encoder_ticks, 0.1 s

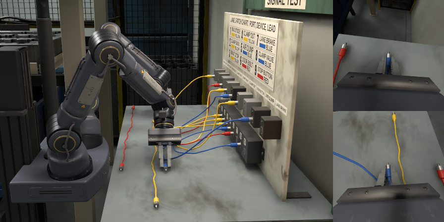R joints -13 29 6 114 -61 78 144, 400 -262 17, 1 -64 -76, -100 -2 0, 13. L joints 28 20 18 111 -77 68 126, 396 461 18, -3 64 -77, 100 4 0, 13. Torso joints 380. Base. Camera 361 -1406 532, 4 96 -28, 100 -4 0
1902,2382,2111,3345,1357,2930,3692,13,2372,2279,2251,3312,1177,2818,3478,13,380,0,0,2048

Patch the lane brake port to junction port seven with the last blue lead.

1886,2320,2125,3335,1374,2971,3620,0,2364,2218,2264,3304,1215,2831,3395,1,380,0,0,2048
